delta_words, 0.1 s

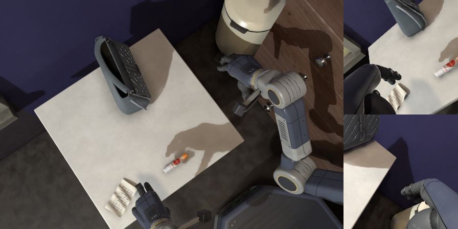R 178 964 307, 0 100 0, -58 0 81, 96, tips 15 -12 123, 21 106 124, 4 106 125, -13 107 122, -28 104 102. L -44 1000 -33, 0 100 0, 58 0 -81, 96, tips 15 12 123, 23 -106 124, 6 -106 125, -10 -40 66, -21 -39 60. Camera 1610, 0 98 21, 100 0 0

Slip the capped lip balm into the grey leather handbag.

R down 10 L down 9 near 1t500500500i499500500m500500500r500500500l500500500
